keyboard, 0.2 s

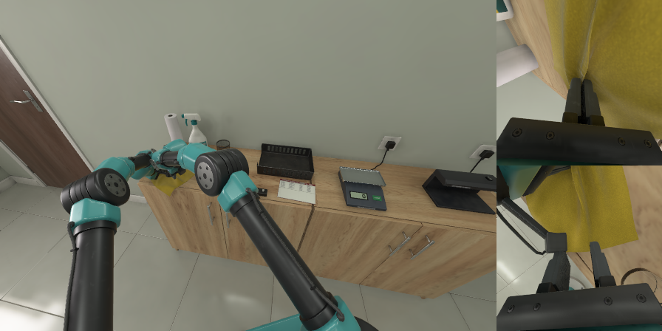R -358 631 685, -32 91 25, 62 0 78, 30. L -478 689 776, 12 68 72, -44 69 -58, 2. Camera 711, 0 65 76, 100 0 0

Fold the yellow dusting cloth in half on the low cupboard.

R> a6 f23 w5 L> z3
